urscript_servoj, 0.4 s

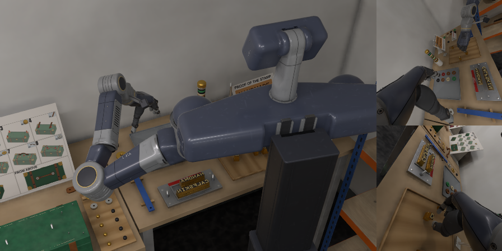R joints 50 56 -116 95 52 -31 -27, 431 -57 862, 29 -5 -95, 16 99 0, 11, tips 16 28 124, 15 65 125, 6 44 75, -10 40 66, -21 40 59. L joints 85 69 -71 107 95 -83 -33, 403 301 1106, 0 0 -100, -63 78 0, 96, tips 15 12 123, 21 -106 124, 4 -106 125, -13 -107 122, -28 -104 102. Torso joints 685. Base. Camera -804 438 2147, 73 -17 -66, -23 -97 0
servoj([0.8790, 0.9849, -2.0214, 1.6609, 0.9095, -0.5484, -0.4797]) # right
rq_move(227) # right
set_thumb([0.016, 0.028, 0.124]) # right
set_index([0.015, 0.065, 0.125]) # right
set_middle([0.006, 0.044, 0.075]) # right
set_ring([-0.010, 0.040, 0.066]) # right
set_little([-0.021, 0.040, 0.059]) # right
servoj([1.4902, 1.2017, -1.2431, 1.8741, 1.6566, -1.4412, -0.5774]) # left
rq_move(0) # left
set_thumb([0.015, 0.012, 0.123]) # left
set_index([0.021, -0.106, 0.124]) # left
set_middle([0.004, -0.106, 0.125]) # left
set_ring([-0.013, -0.107, 0.122]) # left
set_little([-0.028, -0.104, 0.102]) # left
set_torso([0.685])
set_base([0.000, 0.000, 0.0000])

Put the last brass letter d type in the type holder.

servoj([0.8659, 0.9413, -2.0426, 1.6028, 0.8852, -0.5100, -0.4930]) # right
rq_move(226) # right
set_thumb([0.016, 0.028, 0.125]) # right
set_index([0.015, 0.064, 0.125]) # right
set_ring([-0.010, 0.040, 0.065]) # right
set_little([-0.022, 0.040, 0.059]) # right
set_base([0.000, 0.000, -0.0001])
